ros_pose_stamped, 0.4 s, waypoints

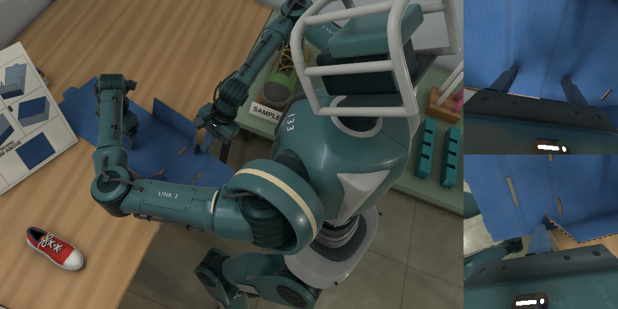R 339 9 834, 11 27 -96, 99 3 12, 0. L 546 137 815, 0 0 -100, -100 -5 0, 88. Base. Camera -32 585 1838, 25 -50 -83, -78 -61 13
right_pose: {position: {x: 0.3393, y: 0.0090, z: 0.8338}, orientation: {x: -0.684, y: -0.714, z: -0.139, w: 0.056}}
right_gripper: {position: 0.0000}
left_pose: {position: {x: 0.5455, y: 0.1374, z: 0.8147}, orientation: {x: 0.725, y: -0.689, z: 0.001, w: 0.001}}
left_gripper: {position: 0.0879}
base: {forward: 0.0000, left: 0.0000, turn_left: 0.000}

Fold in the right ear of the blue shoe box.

right_pose: {position: {x: 0.3500, y: 0.0148, z: 0.8338}, orientation: {x: -0.682, y: -0.716, z: -0.136, w: 0.059}}
left_pose: {position: {x: 0.5454, y: 0.1374, z: 0.8010}, orientation: {x: 0.725, y: -0.689, z: 0.002, w: -0.001}}
left_gripper: {position: 0.0878}
base: {forward: -0.0007, left: 0.0001, turn_left: 0.000}
